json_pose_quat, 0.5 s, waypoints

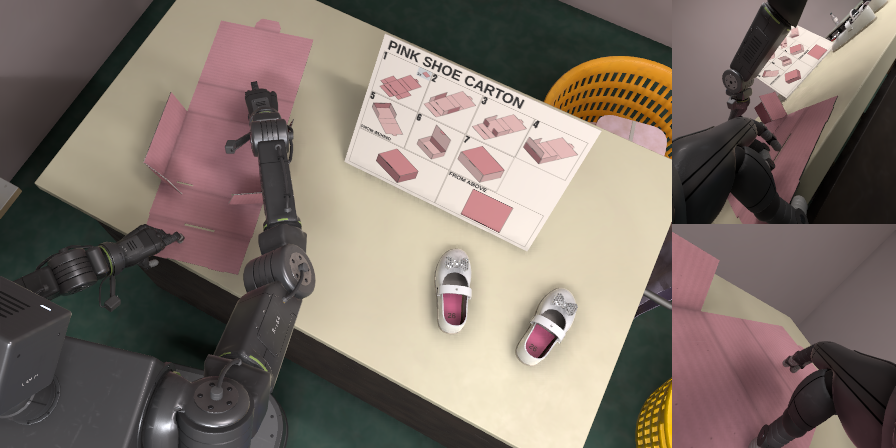R 719 -43 25, 25 13 -96, 86 42 28, 81, tips 14 -10 103, 20 88 105, 5 90 105, -8 34 55, -18 33 50. L 380 47 13, 28 -25 -93, -70 61 -38, 38, tips 13 -4 96, 13 -74 97, 5 -37 62, -8 -34 56, -18 -33 50. Base. Camera 41 -376 1281, 35 8 -93, 23 -97 0
{"right": {"position": [0.719, -0.043, 0.025], "rotation": [0.072, 0.524, 0.840, 0.122], "gripper": 0.081, "thumb": [0.014, -0.010, 0.103], "index": [0.020, 0.088, 0.105], "middle": [0.005, 0.090, 0.105], "ring": [-0.008, 0.034, 0.055], "little": [-0.018, 0.033, 0.050]}, "left": {"position": [0.380, 0.047, 0.013], "rotation": [0.078, -0.405, 0.894, -0.176], "gripper": 0.038, "thumb": [0.013, -0.004, 0.096], "index": [0.013, -0.074, 0.097], "middle": [0.005, -0.037, 0.062], "ring": [-0.008, -0.034, 0.056], "little": [-0.018, -0.033, 0.050]}, "base": [0.000, 0.000, 0.000]}

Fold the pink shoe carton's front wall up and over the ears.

{"right": {"position": [0.718, -0.047, 0.015], "rotation": [0.076, 0.518, 0.842, 0.127], "thumb": [0.004, -0.016, 0.100], "index": [0.020, 0.089, 0.104], "ring": [-0.009, 0.034, 0.056], "little": [-0.018, 0.033, 0.051]}, "left": {"position": [0.393, 0.049, 0.017], "rotation": [0.078, -0.404, 0.895, -0.175], "thumb": [0.013, -0.005, 0.096], "index": [0.013, -0.075, 0.097], "ring": [-0.008, -0.033, 0.056], "little": [-0.018, -0.033, 0.051]}}
